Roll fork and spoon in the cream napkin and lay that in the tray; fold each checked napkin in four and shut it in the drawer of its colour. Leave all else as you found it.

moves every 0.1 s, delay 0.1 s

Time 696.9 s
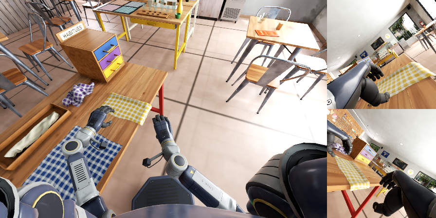C555 R491638322479577560475436573055t515512624i521582625m504582625r487582622l472585609e568622221 L427640336514577562482563425049t515485624i521421625m504421626r487421622l473419609e452628221 E494554

R522496493500494500500 L535496482t500502500l500498500
R521496493501495500500t500497500i500503500m500503500r500503500l500503500 L535496482t500502500i500498500m500498499r500498500l500498500
R519496494501495500500 L535497483501501500500
R516496496500496500500t500496500i500503500m500503500r500503500l501502500 L534497483t500502500i500497500m500497500r500497500l500498500
R513497497500497500500 L532496484
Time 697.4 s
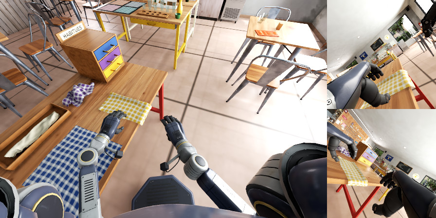C555 R501636319473577558468436570062t515509624i521586625m504586625r487586622l472589609e576615213 L446638327515577562482564425054t515487624i521419625m504419625r487418622l472416609e455621204 E494554

R510498497500498500500 L531496485t500503500i500498500r500498500l500498500
R505499498500499500500 L529497485m500499500
L527497486t500503500i500498500m500498500r500498500l500498500
R500500500 L525497487
L523498488t500502500i500498500m500498500r500498500l500498500
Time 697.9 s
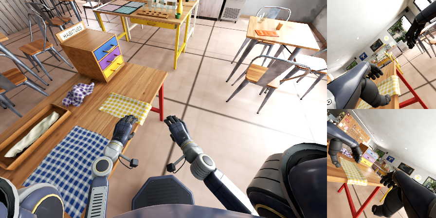C555 R504635318472577558466436569065t515507624i521587625m504587625r487587622l473589609e579613213 L462637320515577562482564425060t515491624i521416625m504416625r487415622l472413609e457614193 E494554

L521498490
L519498491t500502500i500498500m500498500r500498500
L515498492l500499500e503493493
L511498494e502494494
L506499497e501497497
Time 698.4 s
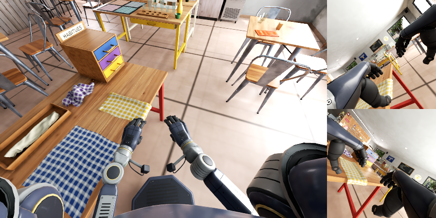C555 R504635319472577558466436569065t515507624i521587625m504587625r487587622l473589609e579613213 L471635315515577562482564425064t515493624i521414625m504414625r487413622l472410609e458609188 E494554

L502499499e500499500
L500500500500501499500e500500500
hold
hold
hold
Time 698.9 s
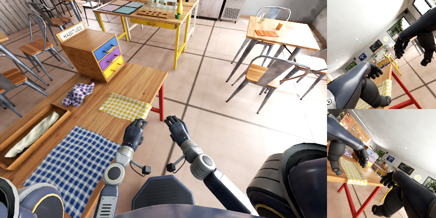C555 R504635319472577558466436569065t515507624i521587625m504587625r487587622l473589609e579613212 L472636315516577562482564426064t515493624i521414625m504414625r487413622l472410609e458609188 E494554

hold
hold
R499500500 L499501500
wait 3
B501498502
B502494508
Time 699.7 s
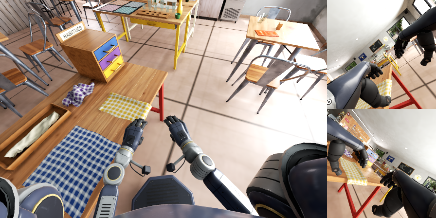C555 R504635319472577558466436569065t515507624i521587625m504587625r487587622l473589609e579613213 L472636315516577562482564426064t515493624i521414625m504414625r487413622l472410609e458609188 E494554

B504488517
B507481526
B510474535
R502501501 L502500501500500501500 B512468543
B514463551
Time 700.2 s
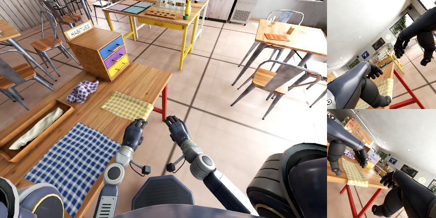C555 R504635319472577558466436569065t515507624i521587625m504587625r487587622l473589609e581613215 L472636315516577562482564426064t515493624i521414625m504414625r487413622l472410609e461609188 E494554

B516458558
B518454564
B520450569
B522447574
B523444577
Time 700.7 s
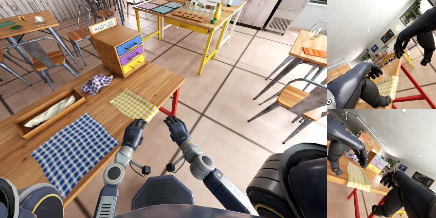C555 R504635319472577558466436569065t515507624i521587625m504587625r487587622l473589609e582613217 L472636316516577562481564426064t515493624i521414625m504414625r487413622l472410609e462609189 E494554

B524443580
B524442581
B524441582
B524442581
B524443579
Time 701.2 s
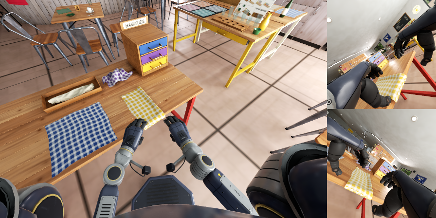C555 R503635319472577558466436569065t515507624i521587625m504587625r487587622l473589609e582613217 L472636315516577562481564426064t515493624i521414625m504414625r487413622l472410609e462609189 E494554

B523445576
B521448573
B520451569
B518455563
B516459556
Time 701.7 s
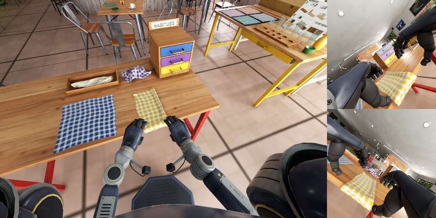C555 R503636319472577558466436569065t515507624i521587625m504587625r487587622l473589609e580613215 L471636315515577562481564426064t515493624i521414625m504414625r487413622l472410609e460609188 E494554

B513464549
B511470542
B509476533
B507482524
B504488516
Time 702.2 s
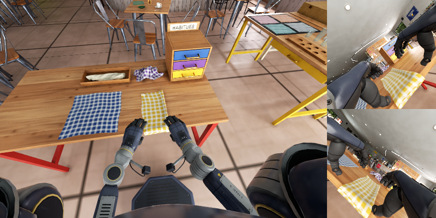C555 R503636319472577558466436569065t515507624i521587625m504587625r487587622l473589609e578613213 L471636315515577562481564426064t515493624i521414625m504414625r487413622l472410609e458609188 E494554

L499500499
hold
hold
hold
hold
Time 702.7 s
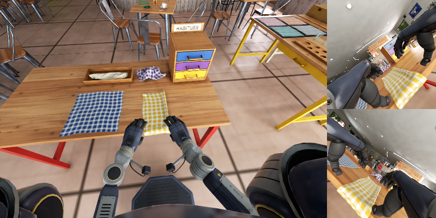C555 R504636319472577558466436569065t515507624i521587625m504587625r487587622l473589609e579613213 L472636315516577562481564426064t515493624i521414625m504414625r487413622l472410609e458609188 E494554

hold
R501505500501500501500 L501504500501500500500
R500509500502500501500 L501509500502500499500
R499511499502500501500 L500510499503500499500
R499510499 L500510499
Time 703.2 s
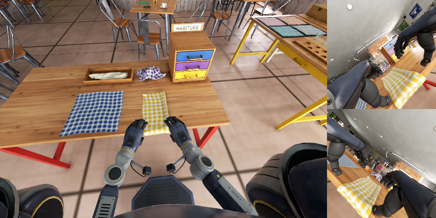C555 R504638319471575559467434568065t515507624i521587625m504587625r487587622l473589609e571613207 L472638315516575564482566427064t515493624i521414625m504414625r487413622l472410609e446611188 E494554

R499510500501500500500 L500512499
R500511500502499501500 L501512500501499500500e446505516
R500515500503499502500 L503514501503499499500e444505524
R499519500504500502500 L503517501505500499500m500499500r500499500e455504526
R500520501504500502500 L503519501505500499500e469504523
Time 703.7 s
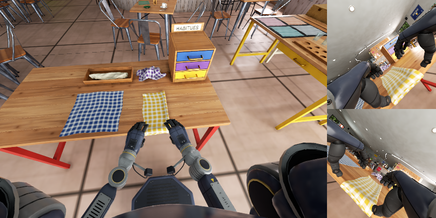C555 R503645319469572562468431565065t515507624i521587625m504587625r487587622l473589609e547610199 L473645316516572567483569430064t515493624i521414625m504414625r487413622l472410609e420614198 E494554

R501520501504500502500 L504520500505500499500
R501520501504500502500 L504520500504500499500
R501519501504500502500 L503519500504500499500
R501517501503499502500 L503517500503500500500
R501516501502500502500l500501500 L502515500502500500500i500499500
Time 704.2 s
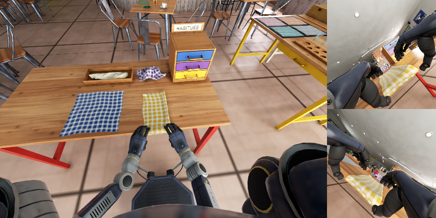C555 R503655320467566567471425559065t515507624i521587625m504587625r487587622l473589609e536612202 L474656316518566573484575436065t515493624i521414625m504413625r487412622l472410609e413616207 E494554

R501513502502500501500 L502513501502500500500
R500510503i500501500m500501500r500501500 L502510502t500501500
R499508504 L500508504
R500507506t500499500 L500506506m500499500r500499500l501499500
R500506509 L500505509
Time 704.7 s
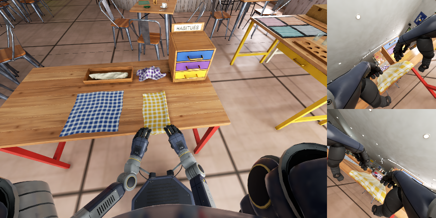C555 R503661322466564569471423557066t515506624i521588625m504588625r487588622l473589609e535615206 L475661318518564574484577438066t515494624i521413625m504413625r487412622l472410609e414618211 E494554

R499504511m500501500r500501500l499502499 L499505512i500499500
R499503512 L499504512t500501500l500499500
R500502512 L499502511
R500501511 L499500511
R499499511 L500499511
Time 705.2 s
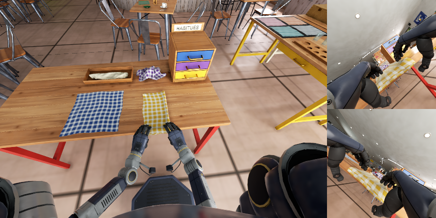C555 R503663328466564569471423558067t515506624i521588625m504588625r487589622l473587610e536619211 L474663324518564574484576437067t515494624i521412625m504412625r487411622l473410609e417621214 E494554

R499499511 L499500511
R499499511 L499500510
R500500508 L499499508
R500499505t500503500i500498500r500498500l500501500 L499499505t501498500i500502500r500502500l500502501
R500498501t500508500i500496500m500498500 L500498501t501493500i500504500m500502500
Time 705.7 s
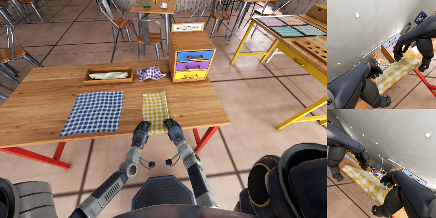C555 R502663333466564568471424558067t515506624i521588625m504588625r487589622l473587610e538621215 L474663330518564574484576437067t515494624i521412625m504412625r487411622l473409609e419622216 E494554

R500497498t500504500m500495500r500496500l500499499 L500497498t500495500i500504500m500505500r500504500l500505500
R501496497t500507500i500496500m500497500r500493500l500496500 L500496497t500492500i500505500m500503500l500503500
R501496497t500501500i500499500m500499500r500497500l500496500 L500496497t499500500i500501500m500501500r500501500l500503500
R502497496t500502500i500498500m500499500r500495500l499496500 L500497497t500498500i500502500m500501500r500507500l499501499
R502497495t500507500i500496500m500497500r500496500l500496500 L499497497t501490499i500506500m500504500l499503498
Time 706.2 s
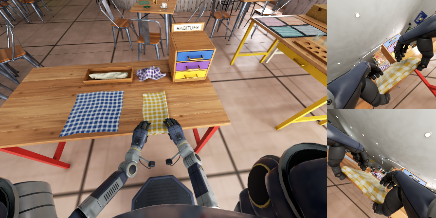C555 R502662333466564569471423558057t515512624i521583625m504585625r487583622l473584610e538620214 L473662329518564574484576437056t515488624i521417625m504415625r487415622l474418611e418622215 E494554

R502497494t500508500i500495500 L499497496t501479497i500512499m500507499
R501497494t500500501i500499500m500499500r500499500l500501500 L500497496t500498500i500504500m500504500r500504500l499495498e496498499
R501497494t500502500i500495500m500495500r500496500l500497500 L500497496t499504501i500503501m500505501r500504500l499500499e496498500
R502498494t500503500m500490500r500494500 L500497497i500502501m500504501r500505500l500504500
R502498495m500493500 L501497496m500505500l500504500
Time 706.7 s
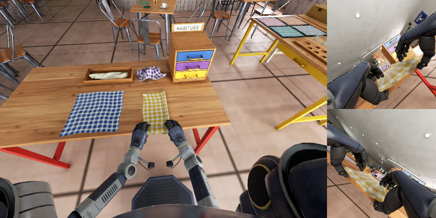C555 R503661330466564568471423558047t515517624i521577625m504580625r487577622l473580610e538619211 L473661328518564574484576438043t515481624i521425625m504422626r487424622l472419609e417621214 E494554

R502497496t500504500i500496500m500495500r500494500l500497500 L501497496i500505500m500506500r500505500l500504500
R501497496t500503500i500496500m500495500l500497500 L500498497t500499500i500501500m500503500r500504500l500505500
R501498496t500503500i500496500r500495500l500497500 L499498497t501491499i500504499m500502499r500505500l500508500
R501498497t500504500i500496500m500495500l500497500 Lt500495500i500503500m500505500l500503500
Rt500504500i500496500m500496500l500496500 L500499499t500495500i500504500m500505500l500504500
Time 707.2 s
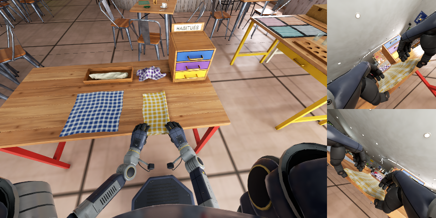C555 R504660328466564568471424558033t515523624i521571625m504570625r487569622l473575610e538618209 L473660326518564574484576437034t515478624i521431625m504428625r487431622l472428609e416620213 E494554

R500499502t500501500i500499500m499500500r500498500l500496500 Lt500497500
R500500505t500507498i500497499m500498499r500496500l500493500 L500499501t500499500i500501500m500501500r500503500l500504500
R500500506t499500500i500500501m500499500r500499500l500496500 Lt500492498i500504499m500502499r500506500l500506500
R500500505t500508498i500496499m500497499r500497500l500495500 L500500502t499500500i500501500m500501500r500501500l500501500
R500500503t501514496i500493498m500496499 L500500501t500494499i500503499m500502499r500504500l501504500
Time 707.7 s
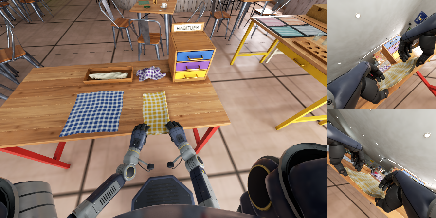C555 R504659330466564569471423558024t515528624i521568625m504567625r487565622l472567610e538619211 L473659326518564574484576437023t515472624i521435625m504434625r487436622l472434609e416620213 E494554

Rt500499500i500499500m500501500r500500499l500500499 Lt500503501i500498500m500500501r500500499l501500500
Rt500502500i500499500m500500501r500498500l500498500 Lt500500501r500499500
Rm500500501l500498500 Li500498501r500496500l500496500
Rt500496502i500502501m500500501r501500500l500501500
Rt500495501r500504500l500504500
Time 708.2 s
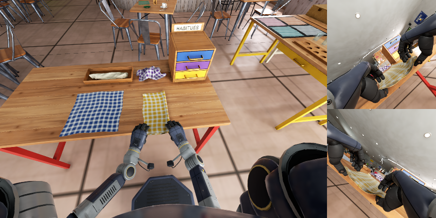C555 R503659331466564568471424558018t515531623i521564624m504565625r487563622l472564609e539619211 L473659327518564574484576438024t515473625i521434625m504434626r487434622l473433610e416620213 E494554

Rt500496501i500501501m500498500r500501500l500502500 Lt500497500i500502500m500503500r500502500l500502500
R500500499t500503500i500499500m500499500r500496500l500496500 L500500499t500495499m500502499r500507500l500507500
R501500497t500510498i500496499m500497499 L500500498t500498500m500502500r500504500l500504500
R502501496t500505500i500495500m500496500r500497500l500497500 L500501496t500497499i500502499m500502499r500506500l500505500
R502501496t500506498i500496499m500497499r500497500l500497500 L500501496t501489497i500506498m500504499
